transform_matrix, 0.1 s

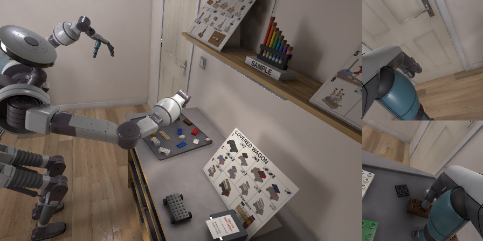R 957 -121 44, -1 0 -100, 46 89 0, 27, tips 21 24 154, 22 89 154, 9 54 93. L 598 481 330, 0 0 -100, -98 -18 0, 119, tips 21 14 152, 30 -130 154, 6 -130 154. Camera 269 -1279 866, 46 71 -53, 87 -47 11
right matrix: -0.890 0.456 -0.006 0.957 0.456 0.890 0.002 -0.121 0.007 -0.001 -1.000 0.044; gripper: 0.027; thumb: 0.021 0.024 0.154; index: 0.022 0.089 0.154; middle: 0.009 0.054 0.093
left matrix: 0.176 -0.984 0.001 0.598 -0.984 -0.176 0.000 0.481 0.000 -0.001 -1.000 0.330; gripper: 0.119; thumb: 0.021 0.014 0.152; index: 0.030 -0.130 0.154; middle: 0.006 -0.130 0.154

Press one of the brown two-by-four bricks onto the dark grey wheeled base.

right matrix: -0.888 0.459 -0.013 0.958 0.459 0.888 -0.007 -0.121 0.008 -0.012 -1.000 0.037; gripper: 0.030; thumb: 0.021 0.024 0.153; index: 0.021 0.095 0.155; middle: 0.009 0.055 0.092
left matrix: 0.176 -0.984 0.000 0.600 -0.984 -0.176 0.000 0.481 0.000 0.000 -1.000 0.329
